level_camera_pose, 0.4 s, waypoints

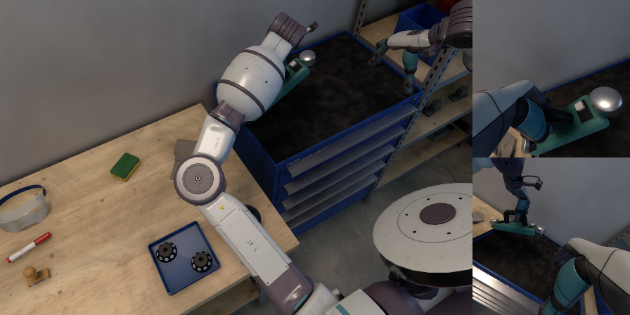R 430 703 782, 0 100 0, -49 0 87, 119, tips 21 -13 152, 30 130 154, 6 130 155. L 102 787 880, 20 98 -3, 60 -15 -79, 0, tips 21 -51 151, 33 -62 153, 7 -60 152. Camera 1032, -3 82 57, 100 3 0
R608676445500600500451500587119t500500500i500500500m500500500 L526697470520598497560485421000t500500500i500500500m500500500

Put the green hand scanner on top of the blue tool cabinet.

L540700485519598495549486414000t504477490i496519490m500508495
